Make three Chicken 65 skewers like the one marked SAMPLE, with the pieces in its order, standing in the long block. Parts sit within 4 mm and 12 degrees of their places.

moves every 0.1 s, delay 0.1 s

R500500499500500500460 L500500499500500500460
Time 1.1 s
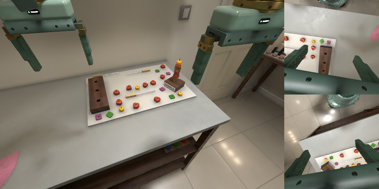C543 R542542306501600500403501475110e607516297 L451542318500600499403500476110e402499266 E486543

R500500500500510500460e501496497 L498501499500503500460
R500499500500526500460 L494502499500508500460
R500499499500535500474 L490503499500512500474
R500500499500538500500 L487505498500516500500
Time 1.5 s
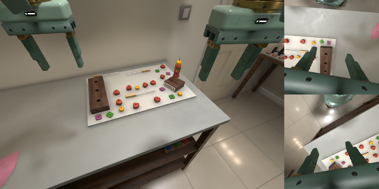C543 R542542306501600500400501500050e608515296 L449543317500600499401500484070e401500266 E486543

R501502505499531500500 L486506498500518500500
R502506515497519501500 L486507498500519500500
R502510524495513502500 L486507499500519501500
R503513529494513503500 L486507499500518501500
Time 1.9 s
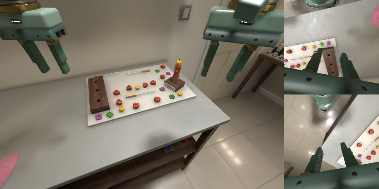C543 R543544310499600496408501540043e608517297 L443546317500600499401500511044e395505265 E486543

R504514531494514504500 L487508499500518500500
R503514532495515504500 L487508498500518500500
R503514533495515504500 L487509498500519500500
R503514533495515504500 L487510499500519501500
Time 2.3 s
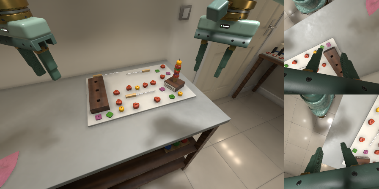C543 R544550324492599488419501559043e608522299 L437549316500600500408500539044e390511265 E486543

R504514532495515505500 L488509499500518501500
R504514531496515505500 L488508498500518500500
R503514531496515506500 L488508498500518500500e491518499
R502514532496515506500 L487509498500519500500e492517499
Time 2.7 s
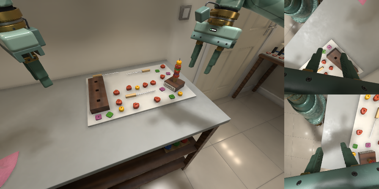C543 R545557338482597483435501576043e606527302 L431553316500600500422500563044e386518264 E486543

R503514533497515506500 L486509499499518501500e494508497
R503514533497515506500 L486508499498518503500e496499495
R503512530498514506500 L487505498498518505500e499497498
R503512527499513506500 L487506498497518505500e499498498
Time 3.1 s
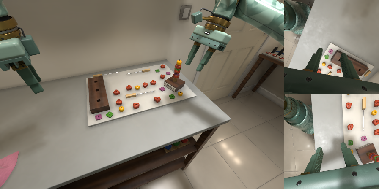C543 R546563353469593482453501589043e603532305 L425557315497600498443500582044e383521262 E486543

R502509522499510505500 L486506498497517505500e500495498
R501506516500507504500 L485504498498517506500e498496496
R500503509500504502500 L485503498498517506500e497497495
L485503497498517506500e497497495
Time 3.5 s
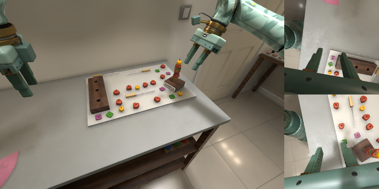C543 R547567361461591485466500594043e601536307 L419559315488599496467500595044e383520261 E486543

L485503498499517506500e496498494
L484503498499518506500e495499493
L484502498500518506500e494500492
L484502498500518506500e493503492
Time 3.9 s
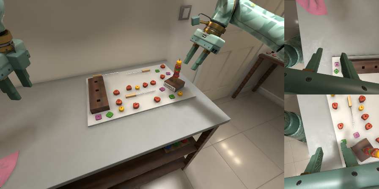C543 R547567362460591485467500594043e601536307 L412561314479598499494500600044e381520258 E486543

L484502498500517506500e492506492
L485502498501517506500
L484503498501517506500
L485504498501517506500
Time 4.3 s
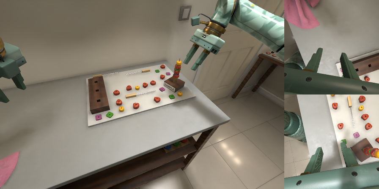C543 R547567362460591486467500594043e601536308 L405563314471595506521500598044e377523255 E486543

L485504499502518506500
L485503498503518505500
L485504498503517505500
L485505498503517505500
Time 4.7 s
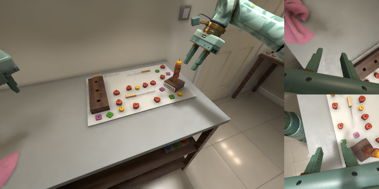C543 R547567362460591486467500594043e601536308 L398564313467593518547500588044e373530250 E486543

L486505499502517504500
L487504499501516502500
L490503499500513501500
L493503498500509500500
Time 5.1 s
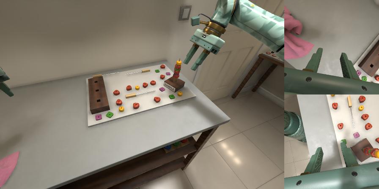C543 R547567362460591486467500594043e601536308 L392567313468591528567500574044e368538243 E486543

L496501499500505500500
L499500500
hold
hold
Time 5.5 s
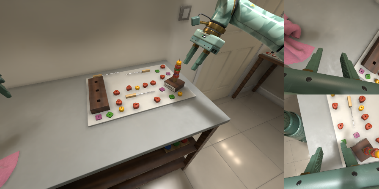C543 R547567362460591486467500594043e601536308 L391567313470591530572500570044e367541241 E486543

hold
hold
hold
R500499499 L501499499
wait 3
B501497499
B504489497
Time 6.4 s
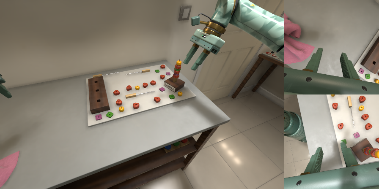C543 R547567362460591486467500594043e601536308 L391567313470591530572500570044e367541241 E486543

B508479493
L503499501500500500500 B512470490
B515461487
B518453485
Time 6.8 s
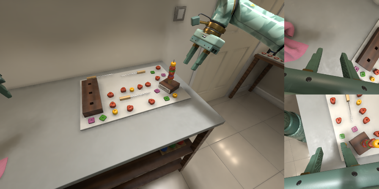C543 R547567362461591486467500594043e601536308 L391567313471591530572500570044e367541241 E486543

B520447483
B521443481
B522440480
B522439480
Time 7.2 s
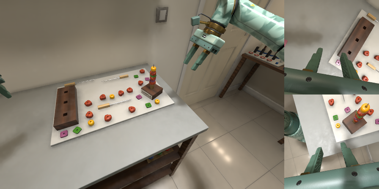C543 R547567362460591486467500594043e601536308 L391567313471591530572500570044e367541241 E486543

B522442481
B520446483
B518451484
B516458486
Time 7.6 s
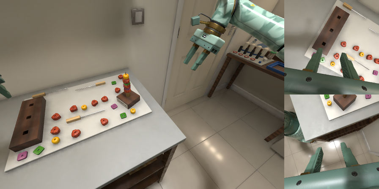C543 R547567362460591485467500594043e600536307 L391567312470591530572500570044e367541240 E486543

B513466489
B509477493
B505487496
hold
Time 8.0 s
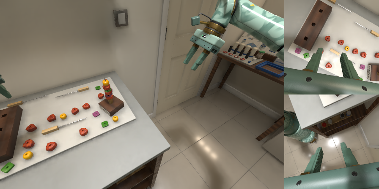C543 R547567362460591485466500594043e600536307 L391567312470591530572501570044e366541240 E486543

hold
hold
hold
hold
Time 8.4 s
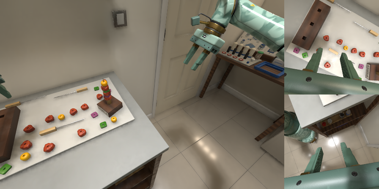C543 R547567362460591486467500594043e601536308 L391567313471591530572500570044e367541241 E486543

R500498499 L500499499
Re500502501 Le500501501
Re500505502 L500498499e499503502
Re501507502 Le499505503
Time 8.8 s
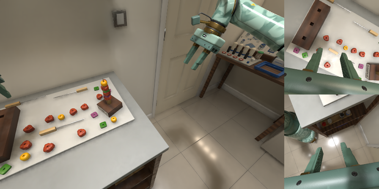C543 R547566362460591486467500594043e601535308 L391567312471591530572500570044e367540241 E486543

R500498500e500507503 Le499506504
Re500509503 Le499506504
Re500510504 Le499506504
Re500511504 L500499499e499507505
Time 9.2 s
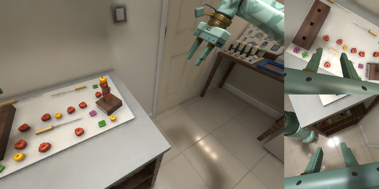C543 R548560359460591486467500594043e601532306 L392560310471591530572500570044e367536239 E486543

R500499499e500511504 Le499508505
Re499511504 Le499507505
Re499510504 Le499507504
R500499499e499510504 L500500499e500506504
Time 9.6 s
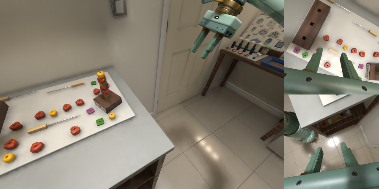C543 R549550355460591486467500594043e602528304 L393550306471591530572500570044e368530237 E486543

Re499510504 Le500505504
R500500500e499508504 Le499504504
Re498506504 L500500499
R500500499 L500500499
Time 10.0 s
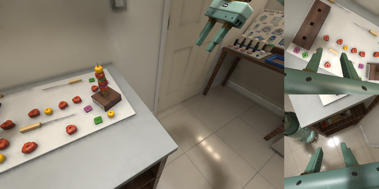C543 R550543351460591486467500594043e603524302 L394543302471591530572500570044e369525235 E486543

hold
hold
hold
hold
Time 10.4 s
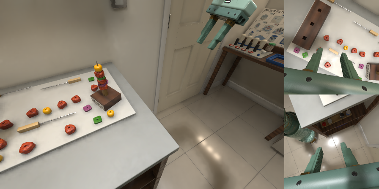C543 R550541351460591486467500594043e603524302 L394541301471591530572500570044e369524235 E486543

hold
hold
E513498
E539495
E573491
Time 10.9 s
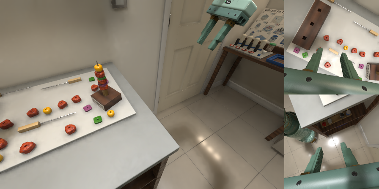C543 R551542350460591486468500595043e604524301 L395542302471591531572500569044e369524236 E486543

E604488
E626485
E632484
E623485
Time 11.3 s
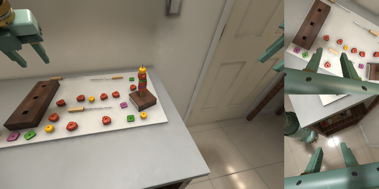C540 R593543321458591502506500600043e623525255 L430543336485591539593500536044e382525285 E509540

E600488
E565492
hold
hold
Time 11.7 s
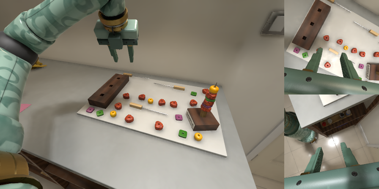C537 R625544268464591521550500586043e622526196 L486544355504591542600500490044e420526331 E536537

hold
hold
hold
hold
L499506511501501500532
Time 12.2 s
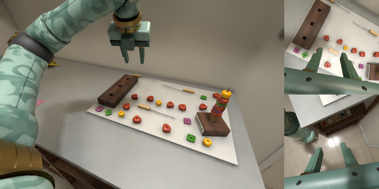C537 R627544262465591523554500584043e620526190 L492544355506591542599500486044e424527334 E538537

L499512525502502500500e497512502
L499518536503503499500e495516501
L499521543504504499500e495522502
L498522545504505499500e499525503
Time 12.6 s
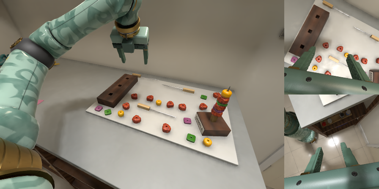C537 R626543261465591523554500584043e620526190 L492549367508589544598500482076e423531335 E538537

L497522546504505499500e501527503
L498523548504504499500e504527503
L498523547505504499500
L498523546505504498500
